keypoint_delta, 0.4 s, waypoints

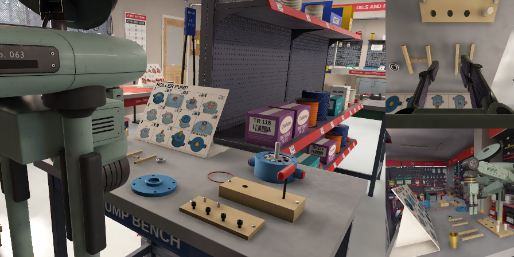R -307 282 1158, 0 100 1, -79 -1 61, 47. Base. Camera 399, 1 24 97, 100 -3 0

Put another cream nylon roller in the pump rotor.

R417504442487500508513501487
